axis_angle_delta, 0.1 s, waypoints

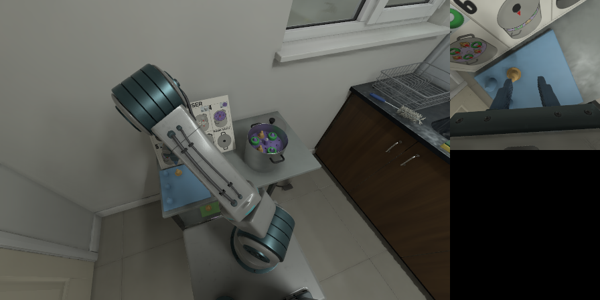R 491 185 93, 0 0 -100, -43 -90 0, 42. Base. Head -18 52. Camera -6 127 781, 58 -19 -79, -31 -95 0

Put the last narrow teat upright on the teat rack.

position: -0.1 3.2 -1.9; rotation: 0.02 -0.08 1.00 0.4
base: 0.0 0.0 0.0
head: -0.8 -0.2
